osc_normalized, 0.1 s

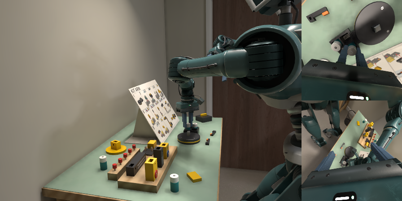R 327 -186 1077, -16 70 -70, 38 70 61, 110. L 457 -125 815, 0 0 -100, 45 89 1, 25. Base. Camera -75 899 1164, 59 -79 -18, -81 -59 -5

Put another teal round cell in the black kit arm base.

[0.000, 0.000, 0.000, 0.000, 0.000, 0.000, -1.00, -0.001, 0.000, -0.014, 0.000, 0.000, 0.000, 0.99, 0.000, 0.000, 0.000]
